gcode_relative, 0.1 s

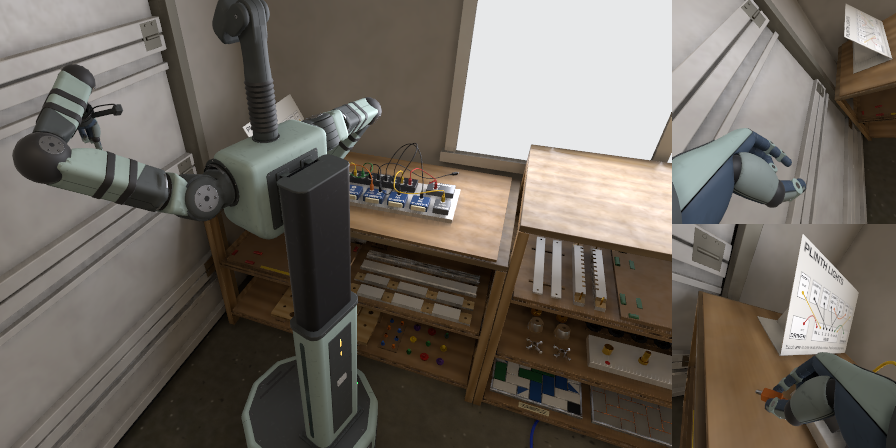R 392 -383 71, 27 23 -94, 80 -59 9, 2, tips 13 29 105, 14 48 106, 6 38 52, -8 36 47. L 435 245 502, 0 0 -100, -93 36 0, 11, tips 13 -23 105, 13 -56 105, 5 -36 62, -8 -34 55. Base. Camera -723 649 996, 53 -62 -58, -77 -64 -3

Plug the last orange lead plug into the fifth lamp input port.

T1 G91 G1 X-4.9 Y-2.3 Z3.4 A-2.8 B1.3 C0.8 S0.0
